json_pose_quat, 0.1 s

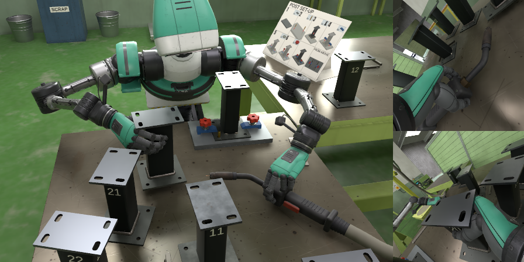R 628 -132 172, -9 92 -37, 100 9 -1, 44, tips 7 17 124, 19 75 125, 3 76 125, -12 76 121, -28 76 109. L 785 174 35, 16 -4 -99, -45 89 -11, 52, tips 22 -12 124, 22 -81 125, 5 -78 125, -10 -42 56, -22 -41 51. Base. Camera 1452 -190 722, -82 16 -55, 19 98 0
{"right": {"position": [0.628, -0.132, 0.172], "rotation": [0.417, -0.561, -0.610, -0.373], "gripper": 0.044, "thumb": [0.007, 0.017, 0.124], "index": [0.019, 0.075, 0.125], "middle": [0.003, 0.076, 0.125], "ring": [-0.012, 0.076, 0.121], "little": [-0.028, 0.076, 0.109]}, "left": {"position": [0.785, 0.174, 0.035], "rotation": [0.073, -0.235, 0.969, -0.037], "gripper": 0.052, "thumb": [0.022, -0.012, 0.124], "index": [0.022, -0.081, 0.125], "middle": [0.005, -0.078, 0.125], "ring": [-0.010, -0.042, 0.056], "little": [-0.022, -0.041, 0.051]}, "base": [0.000, 0.000, 0.000]}

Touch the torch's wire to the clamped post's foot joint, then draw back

{"right": {"position": [0.625, -0.133, 0.177], "rotation": [0.414, -0.561, -0.612, -0.373], "gripper": 0.029, "thumb": [0.018, 0.056, 0.111], "index": [0.020, 0.053, 0.120], "middle": [0.004, 0.064, 0.122], "ring": [-0.013, 0.072, 0.121], "little": [-0.027, 0.073, 0.109]}, "left": {"position": [0.764, 0.181, 0.052], "rotation": [0.047, -0.178, 0.983, 0.027], "gripper": 0.037, "thumb": [0.015, -0.053, 0.112], "index": [0.022, -0.060, 0.121], "middle": [0.005, -0.062, 0.120], "ring": [-0.010, -0.043, 0.056], "little": [-0.021, -0.041, 0.051]}}
